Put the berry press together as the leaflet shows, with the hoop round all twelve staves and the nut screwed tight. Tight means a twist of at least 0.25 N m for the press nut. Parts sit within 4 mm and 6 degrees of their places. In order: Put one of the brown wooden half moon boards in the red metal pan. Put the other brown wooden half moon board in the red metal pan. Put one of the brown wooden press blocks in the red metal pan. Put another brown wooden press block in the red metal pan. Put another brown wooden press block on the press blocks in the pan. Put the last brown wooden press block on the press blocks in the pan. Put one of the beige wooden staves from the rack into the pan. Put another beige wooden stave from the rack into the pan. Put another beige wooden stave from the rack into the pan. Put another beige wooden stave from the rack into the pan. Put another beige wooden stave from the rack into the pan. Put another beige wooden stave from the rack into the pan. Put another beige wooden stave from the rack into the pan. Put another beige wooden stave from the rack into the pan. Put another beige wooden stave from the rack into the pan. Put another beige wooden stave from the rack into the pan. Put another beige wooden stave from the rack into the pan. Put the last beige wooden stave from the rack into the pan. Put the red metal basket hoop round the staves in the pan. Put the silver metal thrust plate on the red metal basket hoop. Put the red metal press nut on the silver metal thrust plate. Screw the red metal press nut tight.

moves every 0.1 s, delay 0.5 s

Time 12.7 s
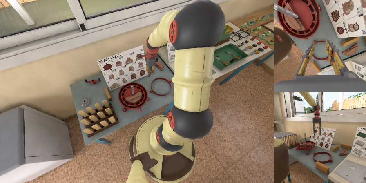C561 R525677393499600499511501599046e533540313

R529526541501518500500
R529527542501518499500
R528528542501517499500
R527526542502517499500
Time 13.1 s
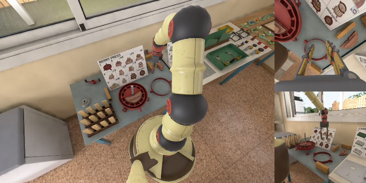C561 R536688409499600499534501594046e537551329

R527525539502517499500
R526522536502516499500
R522519531502514499500
R518515526501511499500
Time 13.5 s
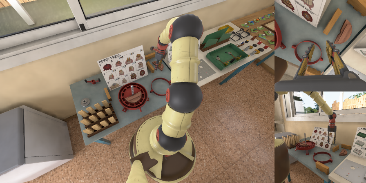C561 R548699427499600499557502582046e543565344

R513511519501508500500
R509508513501506500500
R505503506
R501500501
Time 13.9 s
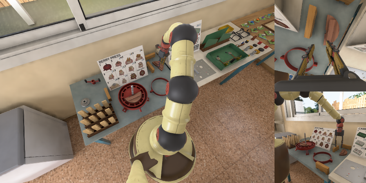C561 R559709441499600500574501567046e549580355

hold
hold
R500499499
hold
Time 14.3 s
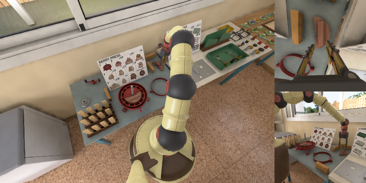C561 R563714448499600499579501561046e551587359

R499499499
hold
hold
hold
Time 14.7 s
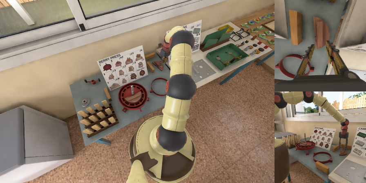C561 R564713448499600500579500561046e551587359

R500507499
R500516499501501500500
R500521498
R500518498500501500460
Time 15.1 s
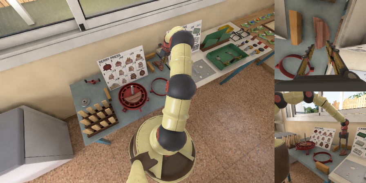C561 R563714448499600500579500561046e551587359

R500513499500500500460
R499510499501500499460
hold
R499500498500500500460
R500499499500500500463
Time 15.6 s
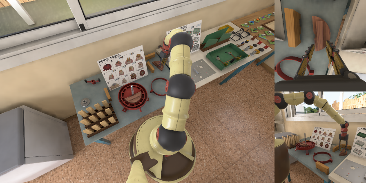C561 R564721448499600500580500560046e551592361

R500498499500500500500
hold
hold
hold
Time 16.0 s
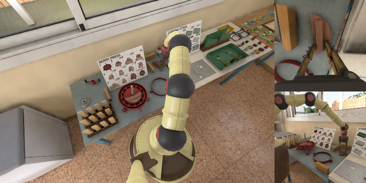C561 R563725448500600501580499560033e551594362

hold
hold
hold
R498485497500499500500
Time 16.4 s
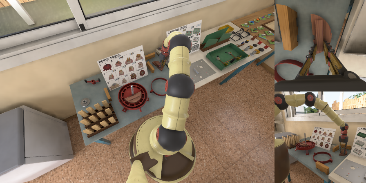C561 R563725448500600501580500560026e551594362

R495472495500498500500
R491457492501496500500
R488451486500494500500
R487445484500493500500
R486445482499492500500
